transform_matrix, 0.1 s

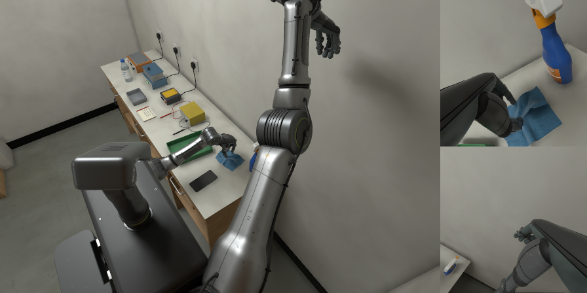R 699 122 1627, 0 0 -100, 100 0 0, 114, tips 18 -13 147, 25 124 148, 5 125 149, -15 125 145, -33 123 122. L 629 446 909, 1 0 -100, -98 -21 -1, 19, tips 18 -30 148, 18 -81 149, 7 -52 89, -11 -48 78, -26 -47 71. Camera 76 -340 2038, 35 57 -74, 83 -56 -3
right matrix: -0.001 1.000 -0.002 0.699 1.000 0.000 -0.002 0.122 -0.002 -0.002 -1.000 1.627; gripper: 0.114; thumb: 0.018 -0.013 0.147; index: 0.025 0.124 0.148; middle: 0.005 0.125 0.149; ring: -0.015 0.125 0.145; little: -0.033 0.123 0.122
left matrix: 0.210 -0.978 0.009 0.629 -0.978 -0.209 0.004 0.446 -0.002 -0.010 -1.000 0.909; gripper: 0.019; thumb: 0.018 -0.030 0.148; index: 0.018 -0.081 0.149; middle: 0.007 -0.052 0.089; ring: -0.011 -0.048 0.078; little: -0.026 -0.047 0.071

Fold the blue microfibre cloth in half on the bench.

right matrix: 0.000 1.000 -0.002 0.699 1.000 0.000 -0.002 0.122 -0.002 -0.002 -1.000 1.627
left matrix: 0.193 -0.981 0.006 0.625 -0.981 -0.193 -0.001 0.443 0.002 -0.006 -1.000 0.883; gripper: 0.016; thumb: 0.018 -0.035 0.147; index: 0.019 -0.076 0.148; middle: 0.007 -0.052 0.088; little: -0.025 -0.047 0.071
